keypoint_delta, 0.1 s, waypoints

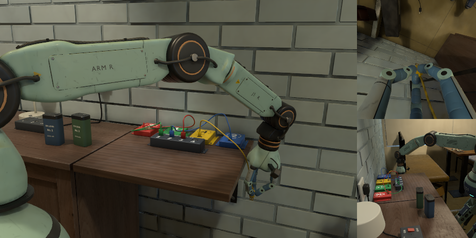R 236 451 845, -15 98 9, -89 -18 42, 3, tips 0 -8 145, 10 5 146, -8 4 146. Base. Camera 1159, 0 26 97, 100 -1 0

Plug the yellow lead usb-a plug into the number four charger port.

R501489500497499501505501498t500504498i492496496m509496495 B499500500
